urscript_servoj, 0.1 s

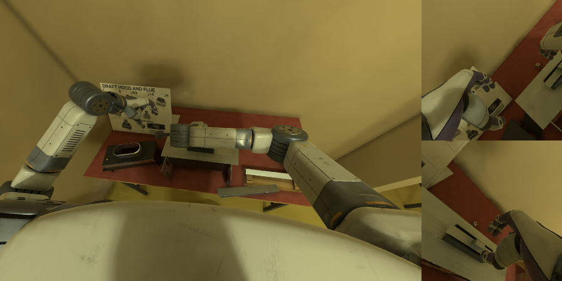R joints 60 -3 -91 92 21 -104 86, 469 108 221, 4 -20 -98, 100 -1 5, 38, tips 15 20 124, 24 73 125, 6 73 125, -10 40 59, -22 40 53. L joints 7 55 0 126 54 -77 13, 476 317 327, 5 -1 -100, -95 30 -5, 63, tips 15 -7 124, 24 -85 125, 6 -86 125, -10 -40 66, -21 -39 60. Torso joints 799. Base. Camera 119 9 776, 53 7 -84, 13 -99 0
servoj([1.0544, -0.0509, -1.5874, 1.6022, 0.3626, -1.8089, 1.5001]) # right
rq_move(154) # right
set_thumb([0.015, 0.020, 0.124]) # right
set_index([0.024, 0.073, 0.125]) # right
set_middle([0.006, 0.073, 0.125]) # right
set_ring([-0.010, 0.040, 0.059]) # right
set_little([-0.022, 0.040, 0.053]) # right
servoj([0.1275, 0.9520, -0.0044, 2.1909, 0.9438, -1.3504, 0.2291]) # left
rq_move(88) # left
set_thumb([0.015, -0.007, 0.124]) # left
set_index([0.024, -0.085, 0.125]) # left
set_middle([0.006, -0.086, 0.125]) # left
set_ring([-0.010, -0.040, 0.066]) # left
set_little([-0.021, -0.039, 0.060]) # left
set_torso([0.799])
set_base([0.000, 0.000, 0.0000])

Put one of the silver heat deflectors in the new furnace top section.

servoj([1.0856, 0.1019, -1.6041, 1.7886, 0.3401, -1.8068, 1.5164]) # right
rq_move(146) # right
set_thumb([0.015, 0.019, 0.124]) # right
set_index([0.024, 0.075, 0.126]) # right
set_middle([0.006, 0.075, 0.125]) # right
set_ring([-0.010, 0.041, 0.064]) # right
set_little([-0.021, 0.040, 0.056]) # right
servoj([0.3189, 0.8548, -0.2421, 2.2228, 0.8406, -1.4479, 0.2776]) # left
rq_move(123) # left
set_thumb([0.015, -0.012, 0.124]) # left
set_index([0.024, -0.082, 0.125]) # left
set_middle([0.006, -0.083, 0.125]) # left
set_ring([-0.010, -0.040, 0.065]) # left
set_little([-0.021, -0.039, 0.059]) # left
